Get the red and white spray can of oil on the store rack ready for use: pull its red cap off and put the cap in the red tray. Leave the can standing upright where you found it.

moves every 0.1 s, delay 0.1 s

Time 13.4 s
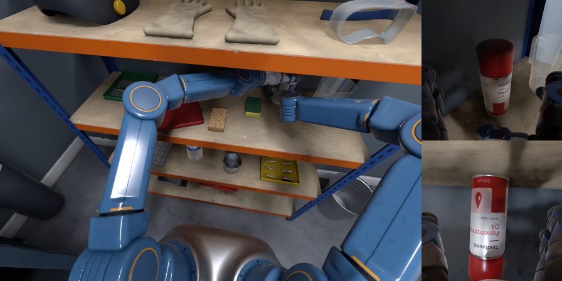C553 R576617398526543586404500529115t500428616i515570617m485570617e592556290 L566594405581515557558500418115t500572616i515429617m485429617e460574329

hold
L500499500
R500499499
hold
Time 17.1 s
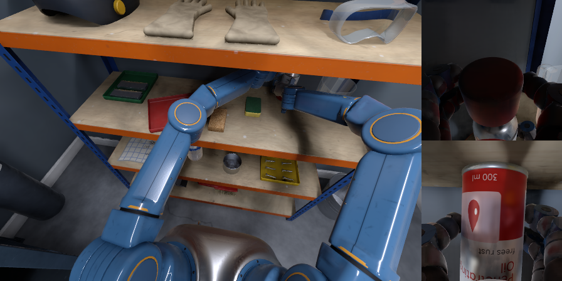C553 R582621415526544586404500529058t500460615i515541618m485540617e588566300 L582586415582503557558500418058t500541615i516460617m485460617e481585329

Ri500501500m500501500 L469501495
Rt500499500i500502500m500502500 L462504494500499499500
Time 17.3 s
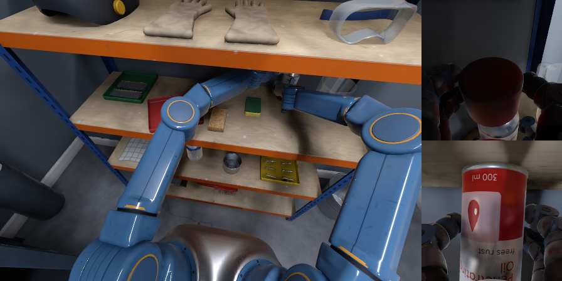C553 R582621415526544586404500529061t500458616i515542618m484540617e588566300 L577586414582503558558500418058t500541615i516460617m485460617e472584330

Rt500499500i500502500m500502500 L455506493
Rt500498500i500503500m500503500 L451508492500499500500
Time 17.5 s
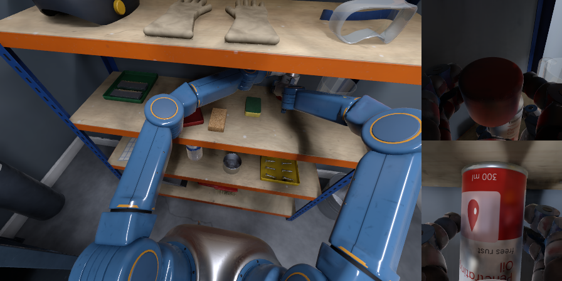C553 R582621415526544586404500529063t500457616i515543618m484542617e588566300 L568587413581502559559499419058t500541615i516460617m485460617e460585331

Rt500491500i500509500m500509500 L449510493499498501500
R499499498t500484500i500513500m500513500 L449511494499498501500
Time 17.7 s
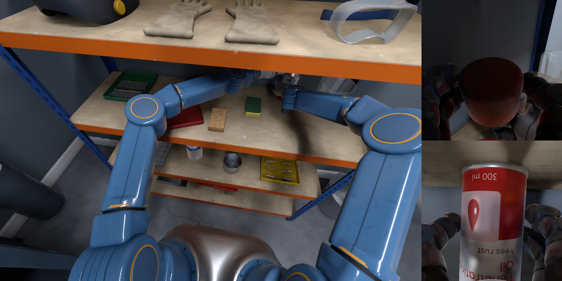C553 R582620415526544586404500529065t500456616i515544618m484543617e588566300 L557589411580503560560499420058t500541615i516460617m485460617e448585331

R498498494t500482500i500517500m500517500 L449513494499498501500
R496496488i500512500 L450515493499497501500
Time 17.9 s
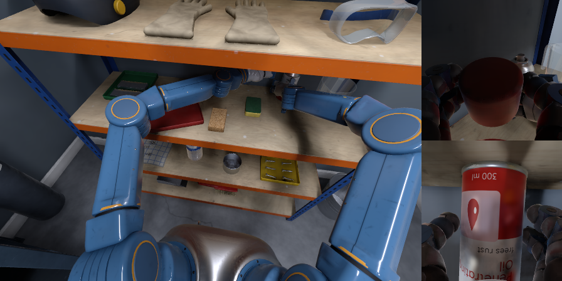C553 R582620414526544586404500529080t500448616i515551618m484550618e589566299 L546592410579504561561499421058t500541615i516460617m485460617e437586329

R493495479t500493500 L451515492498497501500
R490494472i500503499e509486484 L451515492498497502500
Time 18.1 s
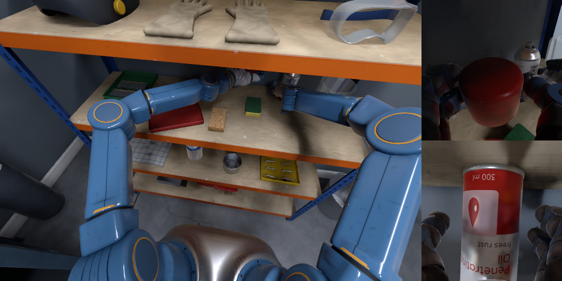C553 R581619411526543586404500529097t500439616i515559618m484558618e590563297 L535596408577505563563499422058t500541615i516460617m485460617e428587325

R488493466 L450515491498497502500
R487492461 L449515491498497501500
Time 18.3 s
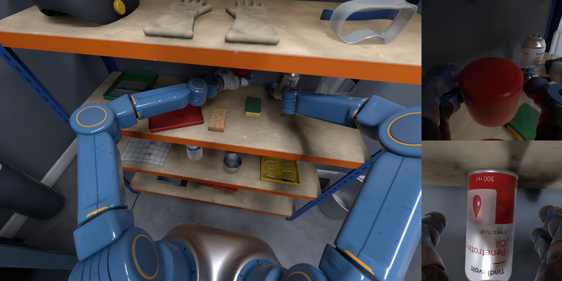C553 R578618404526543586404500529100t500438616i515560618m484560618e592559292 L524599406576507565565499424058t500541615i516460617m485460617e419587321

R486490459499501500500 L449516492498496501500
R486491460 L449516493499496502500i499518495m499518495
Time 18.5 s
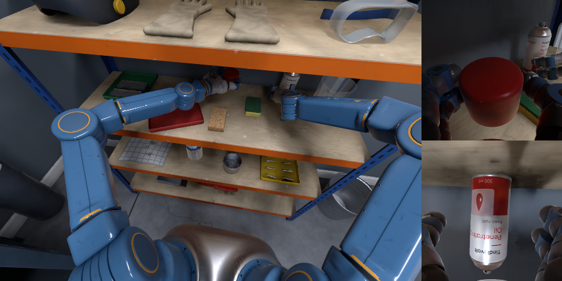C553 R576616395527543586404500529100t500438616i515561617m484560618e593553287 L513602404574509567567498426058t500541615i516460617m485460617e411589316

R487492464 L450516492498496502500
R490492469499500500500 L451517492498495502500
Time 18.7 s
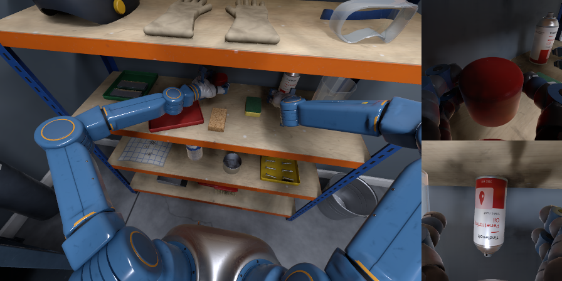C553 R572614387527544586405500530101t500438616i515561617m484561618e593549283 L501606402571511569570498428058t500541615i515460617m485460617e403590310

R493493476498501500500 L452518491498495502500
R494495484 L452519491498495503500
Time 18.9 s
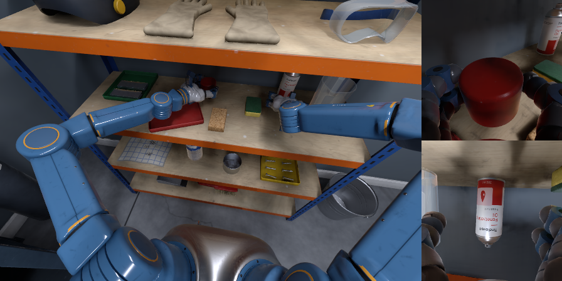C553 R571612380527545585405501530101t500438616i515561617m484561618e592545280 L491610400568513572573498431058t500541615i515460617m484460617e397591304

R496497492 L451519491498495503500
L453517491498495502500
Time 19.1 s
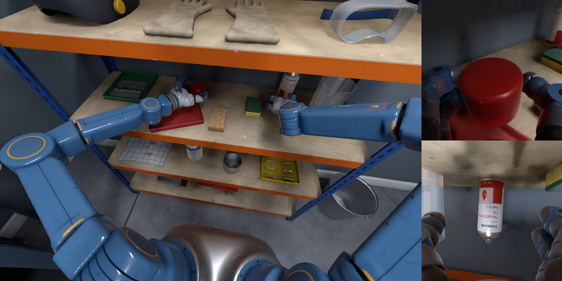C553 R570612377528545585405501531101t500438616i515561617m484561618e592544278 L480614398565516574575499434058t500541615i515460617m484460617e392592298

L459515492498495502500
L467514494498495502500
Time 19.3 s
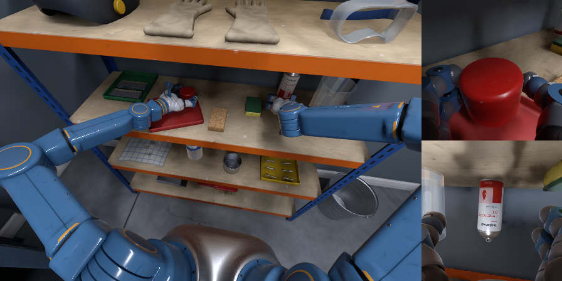C553 R569612377528545585405501531101t500438616i515561617m484561618e592544278 L470618396562518576578499437058t500541615i515460617m484460617e388593292

L475511495498496502500
L482509496499497501500
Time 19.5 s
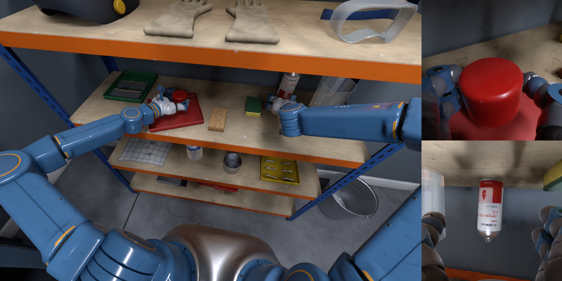C553 R569612377528545585405501531101t500438616i515561617m484561618e592544278 L463621394559520578580499440058t500541615i515460617m484460617e386593289

L491508498
L498508499
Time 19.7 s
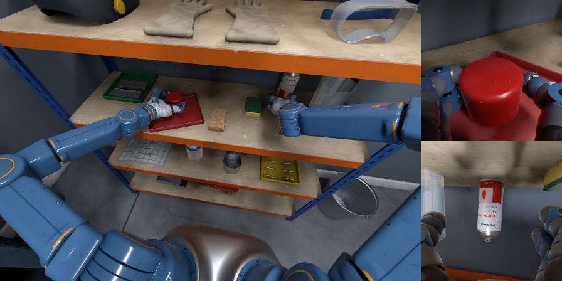C553 R569612377528545585405501531101t500438616i515561617m484561618e592544279 L460623394557520579581499441058t500541615i515460617m484460617e385594287

L500506500
L500504500
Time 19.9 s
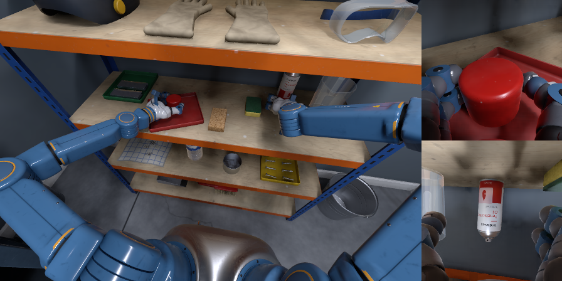C553 R569612377528545585405501531101t500438616i515561617m484561618e592544278 L460625393558520579581499441058t500541615i515460617m484460617e385596287

hold
hold
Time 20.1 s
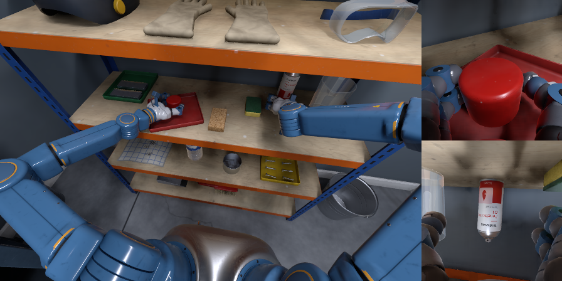C553 R569612377528545585405501531101t500438616i515561617m484561618e592544279 L460625394558520579581499441058t500541615i515460617m484460617e385596287

hold
L500500499t500490498i500509499m500509499
L500501500t500499500i500501500m500501500
R500500499 L500501500t500501500i500499500m500499500
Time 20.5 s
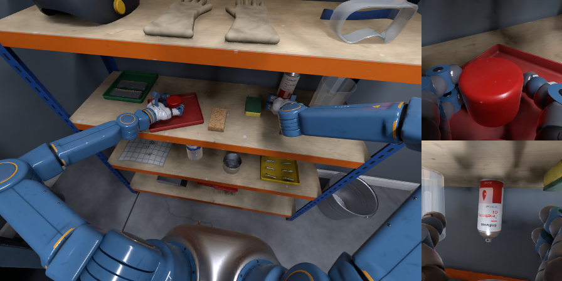C553 R569612377528545585405501531101t500438616i515561617m484561618e592544278 L460625393558520579581499441059t500541615i515460617m484460617e385596287

Lt500501500i500498500m500498500
Lt500502500i500498500m500498500
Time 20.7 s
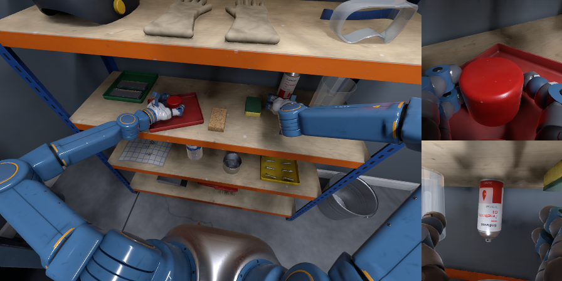C553 R569612377528545585405501531101t500438616i515561617m484561618e592544278 L460626394558520579581499441062t500543616i515458617m484459617e385597287

Lt500502500i500498500m500498500
L499497498t500509500i500491500m500491500
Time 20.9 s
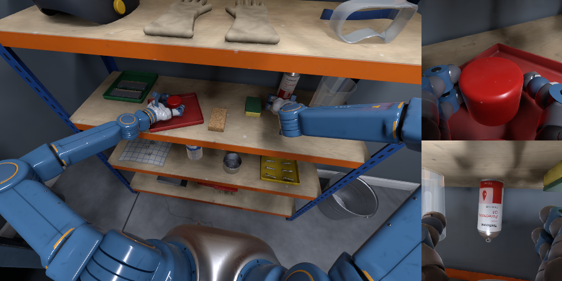C553 R569612377528545585405501531101t500438616i515561617m484561618e592544278 L460626394558520579581499441064t500544616i515457617m484457617e385597287

L497494495t500514500i500487500m500487500
L492486489t500515500i500485500m500485500
